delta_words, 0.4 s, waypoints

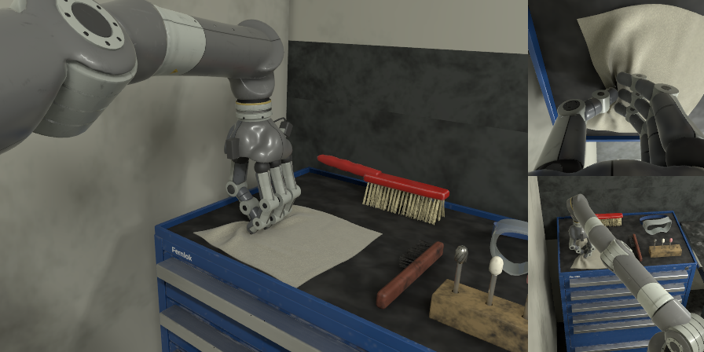R -3 339 775, 6 100 -1, 77 -5 -63, 0, tips 0 -8 172, 30 9 175, 0 14 177, -30 8 176. Camera 1321, 0 32 95, 100 -1 0

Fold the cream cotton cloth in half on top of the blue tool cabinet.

R right 1 up 3 tipaway 0t500503499i500499500m500495499r500499500
